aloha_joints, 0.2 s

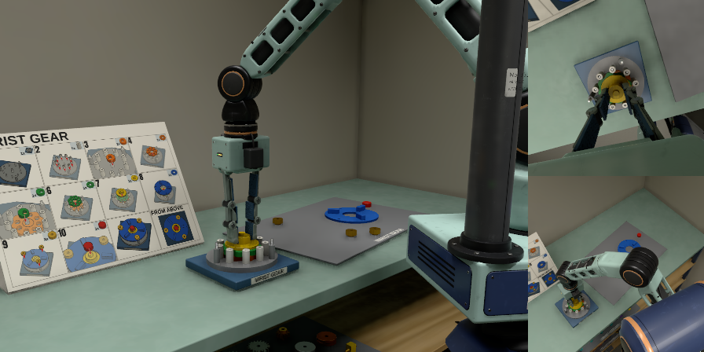R joints -47 34 11 101 -8 45 32, 310 411 81, -1 0 -100, 51 -86 0, 30. Torso joints 381. Base. Camera -691 492 386, 97 -12 -19, -12 -99 0
[-0.824, 0.600, 0.191, 1.770, -0.146, 0.791, 0.553, 0.22, 0.381, 0.000, 0.000, 0.000]

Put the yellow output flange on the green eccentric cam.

[-0.822, 0.599, 0.191, 1.770, -0.146, 0.791, 0.552, 0.18, 0.381, 0.000, 0.000, 0.000]
